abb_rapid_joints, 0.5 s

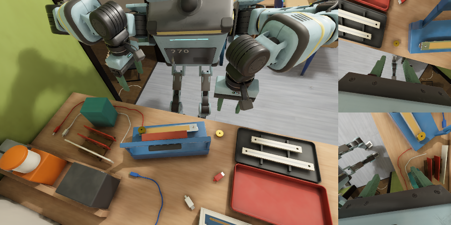R joints 156 41 -96 107 -60 99 -6, 444 -182 228, 0 0 -100, 95 -30 0, 85. L joints 150 34 -102 96 -67 91 54, 514 160 170, 0 0 -100, -11 -99 0, 48. Torso joints 344. Camera 841 56 624, -54 -17 -82, -14 98 -11
T_ROB_R: MoveAbsJ [155.5,41.2,-95.7,106.6,-60.2,98.7,-6.0], vmax, fine, tool0;
T_ROB_R: g_MoveTo 85.0;
T_ROB_L: MoveAbsJ [149.6,33.7,-102.4,95.9,-66.5,91.4,53.7], vmax, fine, tool0;
T_ROB_L: g_MoveTo 47.9;
Set_torso [344.4];

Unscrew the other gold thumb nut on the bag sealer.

T_ROB_R: MoveAbsJ [156.6,39.6,-98.7,104.2,-60.5,97.2,13.9], vmax, fine, tool0;
T_ROB_R: g_MoveTo 81.0;
T_ROB_L: MoveAbsJ [148.8,34.1,-100.3,96.0,-67.0,93.2,32.6], vmax, fine, tool0;
